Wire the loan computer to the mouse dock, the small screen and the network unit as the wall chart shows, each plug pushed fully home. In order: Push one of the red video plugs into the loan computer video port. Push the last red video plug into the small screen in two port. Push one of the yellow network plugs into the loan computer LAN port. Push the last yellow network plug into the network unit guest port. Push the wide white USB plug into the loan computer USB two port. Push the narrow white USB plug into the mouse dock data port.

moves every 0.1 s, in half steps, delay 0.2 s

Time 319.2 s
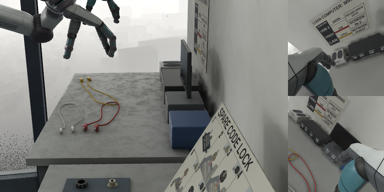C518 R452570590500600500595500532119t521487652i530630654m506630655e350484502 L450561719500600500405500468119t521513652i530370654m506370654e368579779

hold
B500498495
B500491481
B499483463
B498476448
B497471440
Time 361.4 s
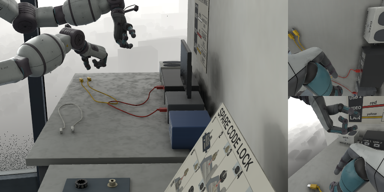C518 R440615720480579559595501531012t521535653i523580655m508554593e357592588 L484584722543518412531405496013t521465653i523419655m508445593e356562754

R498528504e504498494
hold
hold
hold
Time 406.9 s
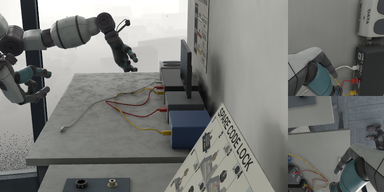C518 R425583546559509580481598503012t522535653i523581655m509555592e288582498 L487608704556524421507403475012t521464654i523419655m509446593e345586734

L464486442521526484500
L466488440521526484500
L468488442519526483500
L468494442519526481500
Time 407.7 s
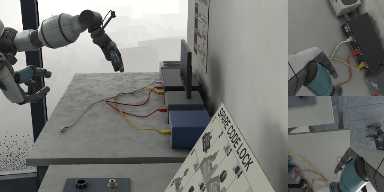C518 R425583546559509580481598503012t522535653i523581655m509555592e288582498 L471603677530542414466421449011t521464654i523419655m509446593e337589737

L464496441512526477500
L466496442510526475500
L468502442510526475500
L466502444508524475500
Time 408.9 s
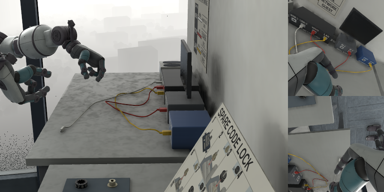C518 R425583546559509580481598503012t522535653i523581655m509555592e288582498 L447605639507549413408469475011t521464654i523419655m509446593e323594740

L464520442494526474500
L463526437492526475500
L463534433492522477500
L464544441493516482500
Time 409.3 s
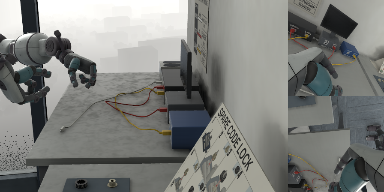C518 R425583546559509580481598503012t522535653i523581655m509555592e288582498 L439608627501547412401486491011t521464654i523419655m509446593e320594740

L466548450495510490500
L479550465498504496500
L492544477
L499526490
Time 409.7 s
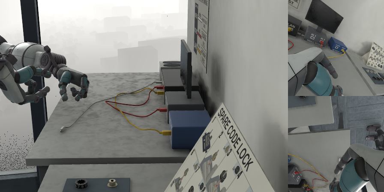C518 R425583546559509580481598503012t522535653i523581655m509555592e288582498 L431617614496544410400499504011t521464654i523419655m509446593e320595739

hold
hold
hold
L499506480
L497512460502500500500
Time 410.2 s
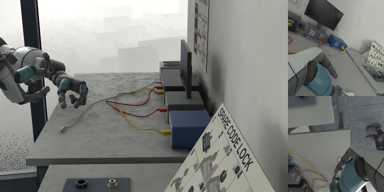C518 R425583546559509580481598503012t522535653i523581655m509555592e288582498 L430623611496544410400500504011t521464654i523419655m509446593e320597736

L494518442
L493520438504500500500
L491524438504500500500
L494524446504500500500
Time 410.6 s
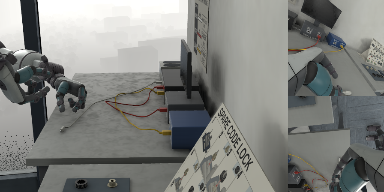C518 R425583546559509580481598503012t522535653i523581655m509555592e288582498 L430625604496544410400500505011t521464654i523419655m509446593e319600729

L495528458
L496530468e502508474
L497530480
L501520488
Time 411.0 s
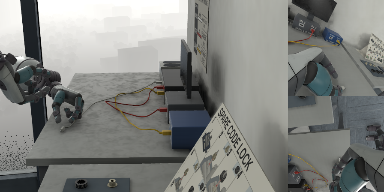C518 R425583546559509580481598503012t522535653i523581655m509555592e288582498 L428630592495546412400499505011t521464654i523419655m509446593e319604718

L502512494
hold
L498508498502500500500t497500499
hold
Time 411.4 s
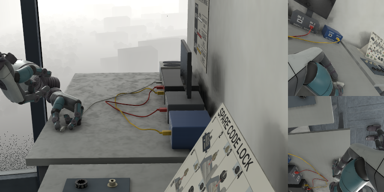C518 R425583546559509580481598503012t522535653i523581655m509555592e288582498 L428634589496546411400500505011t524465654i523420655m509446593e320605716

Lt496500499
Lt497499500i500502500
Lt497496500i500505500
hold
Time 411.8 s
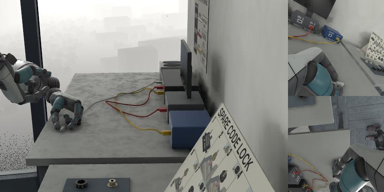C518 R425583546559509580481598503012t522535653i523581655m509555592e288582498 L428635589496546412400500505011t524465653i523420655m509446593e320605715

Lt497496500i500506500
Lt497495500i500506500
Li500507500
Lt497494500i501508500
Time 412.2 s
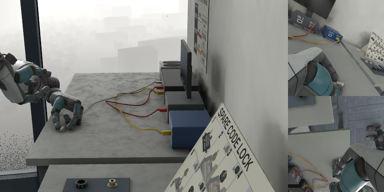C518 R425583546559509580481598503012t522535653i523581655m509555592e288582498 L428635589496546412400500505007t524462654i524424655m509446593e320605715

Lt497494499i501508499
Lt497494499i501507499
Lt497493499i501506499
L500504502t497494498i501506498m500500499
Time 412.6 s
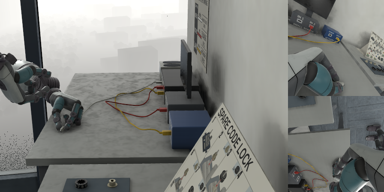C518 R425583546559509580481598503012t522535653i523581655m509555592e288582498 L428635589496546412400500505000t525458654i525432656m509446593e320605715

L500502502t497487496i502513496m500500496
Lt498481494i503520493m500501496
Lt498480493i503520492m500500496
Lm500500496
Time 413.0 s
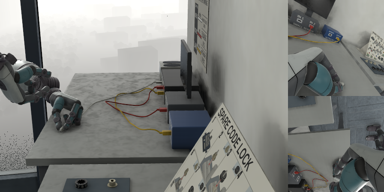C518 R425583546559509580481598503012t522535653i523581655m509555592e288582498 L428635589496547412400500505000t525457654i525433656m509446591e319605715

Lm500500496
Lm500500496
Lm500500496
L500498502
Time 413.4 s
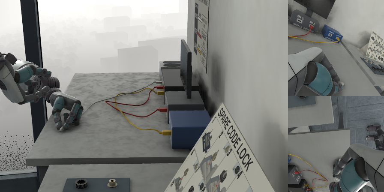C518 R425583546559509580481598503012t522535653i523581655m509555592e288582498 L428635589496547412400500505000t525456654i525434655m509446586e319605715

L502474504t498482494i503518493m500500496
L505444508t499485496i503516495m500500496
L510422525500496504500t500490498i502511497
L513418547501490508500t500492498i502509497m500499498
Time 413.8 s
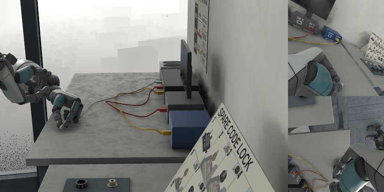C518 R425583546559509580481598503012t522535653i523581655m509555592e288582498 L428633589496547412400500505000t523456653i525434655m509446582e319605715

L523428567503484514500t500490497i501510497m500498499
L530444578503480518500t501487496i502511497
L530458582502476522500t501484495i501511496e489500509
L526470580502474524500t501483495i502512496
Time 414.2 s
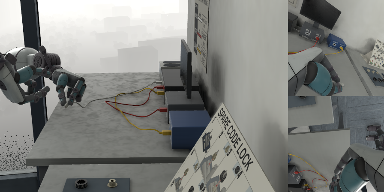C518 R425583546559509580481598503012t522535653i523581655m509555592e288582498 L433614601500548412400492495000t523459654i525435655m509444579e316606716

L524478576502474524500t501483495i502515495
L526484574500472524500t502483495i503517494
L526488576498472524500t502484495
L526490580498472524500i503516494
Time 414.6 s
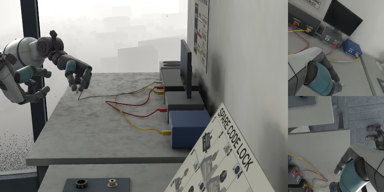C518 R425583546559509580481598503012t522535653i523581655m509555592e288582498 L439608618509549413406475477000t523456654i525434656m509444579e313606717

L526490582496472524500
L526492584496474524500e511494509
L528494582494474525500e515494511
R500500500 L530496582494472525500e516494505
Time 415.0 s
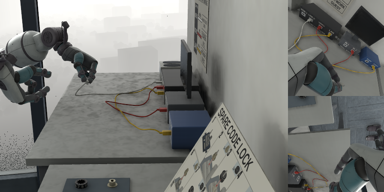C518 R425583546559509580481598503012t522535653i523581655m509555592e288582498 L445605636518548414419458459000t523456654i525434655m509444579e312606716

L526498580492472525500e514496503
L526496582492472523500e516494505
L526502582490474523500
L528502580487474521500
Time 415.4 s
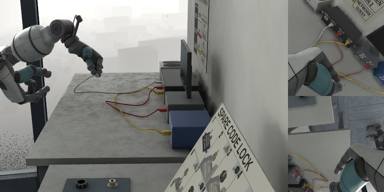C518 R425583546559509580481598503012t522535653i523581655m509555592e288582498 L450604652526547416435444449000t523456654i525434655m509444579e315605718

L526502580487472521500
L524500578487472521500t503484495
L526500578487474519500
L526502578485474517500
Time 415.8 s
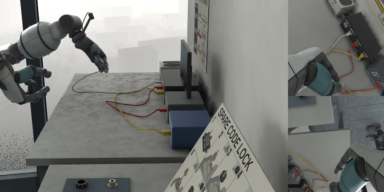C518 R425583546559509580481598503012t522535653i523581655m509555592e288582498 L457604672537543418460428443000t523456654i525434655m509444579e318604718

L526504582483472517500e523490506
L526502582483472517500e525490508
L526504580483472515500e525490506
L526508576483472515500
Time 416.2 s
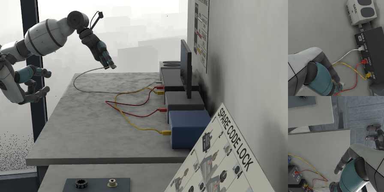C518 R425583546559509580481598503012t522535653i523581655m509555592e288582498 L463604690548539422481417447000t524456654i525434655m509444579e323603719

L526506578481472513500
L524508578481472513500
L524510576481472511500
L524510576479472510500
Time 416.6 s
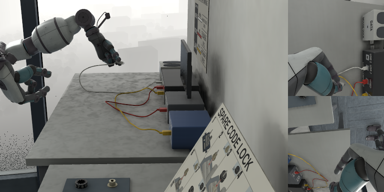C518 R425583546559509580481598503012t522535653i523581655m509555592e288582498 L469606708560534427501409459000t524456654i525434655m509444579e328600720

L524512578479472510500t504483495
L526510578479472510500
L526516576478472508500
L526522574478472506500
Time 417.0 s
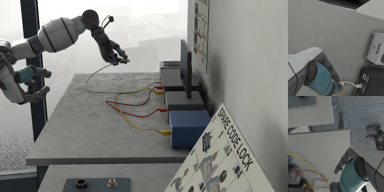C518 R425583546559509580481598503012t522535653i523581655m509555592e288582498 L474607723570528435513404474000t524456654i525434655m509444579e334598720

L532530578478474506500
L542534581480476503500
L553546570486480503500
L564556549490484503500
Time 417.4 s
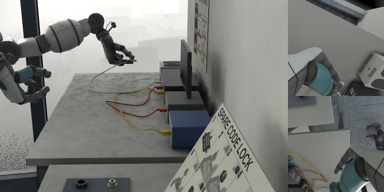C518 R425583546559509580481598503012t522535653i523581655m509555592e288582498 L482612743582520447522402497000t525456654i525434656m509444579e340595720

L570548527
L569536509500496500500
L562522499
L552514496
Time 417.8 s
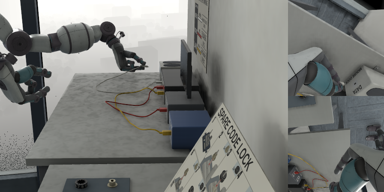C518 R425583546559509580481598503012t522535653i523581655m509555592e288582498 L494622752586517452523403506000t525456654i525434656m509444579e353585723

L530506498
L510502499502498502500
Lt502486495i502514495
Lt501490497i501509497
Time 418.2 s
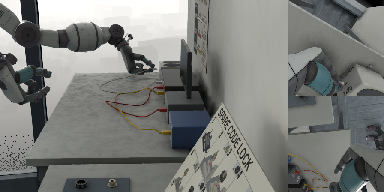C518 R425583546559509580481598503012t522535653i523581655m509555592e288582498 L505625752586517452522403506000t525456654i525434656m509444579e363576724

Lt500492498i501508498
hold
L502502498502500498500i501509497m500501501
L502504496506500496500
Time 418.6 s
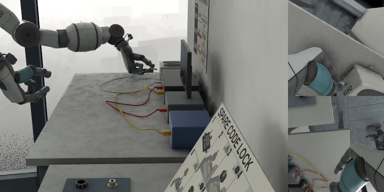C518 R425583546559509580481598503012t522535653i523581655m509555592e288582498 L505625752587518453523403505000t525456654i525433656m509444579e363576724

L502508494506500494500
L504508494506500494500
L504508496506500496500
hold
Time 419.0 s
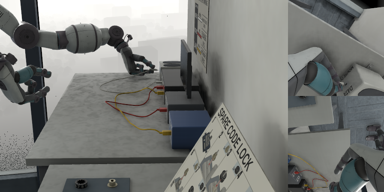C518 R425583546559509580481598503012t522535653i523581655m509555592e288582498 L506626752587516454520402503000t525457654i525433656m509445579e362578723

L500502502
hold
hold
hold
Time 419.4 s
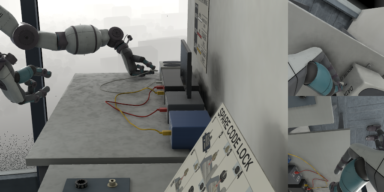C518 R425583546559509580481598503012t522535653i523581655m509555592e288582498 L506627751587516454518402500000t525457654i525433656m509445579e362578723

L500502500
L502502502
L506502502
L508500501
L508500501
L508498499
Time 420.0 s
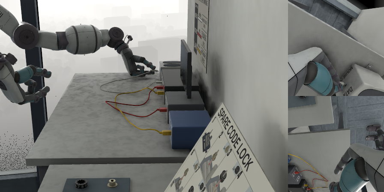C518 R425583546559509580481598503012t522535653i523581655m509555592e288582498 L507628752587516454518402500000t525457654i525433656m509445579e363578723

hold
Lt501491497
Lt502489497i502511497
L502500500t501488496i502512496
